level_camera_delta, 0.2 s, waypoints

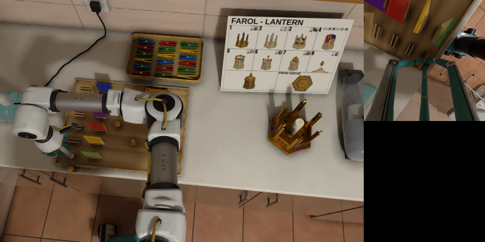R -407 1086 302, 0 100 0, -10 0 -100, 0, tips 0 -9 198, 4 3 199, -5 3 198. Base. Camera 2041, 0 93 36, 100 0 0

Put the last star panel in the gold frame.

R500473500500500500505t500512496i486490493m514492494 B500500500
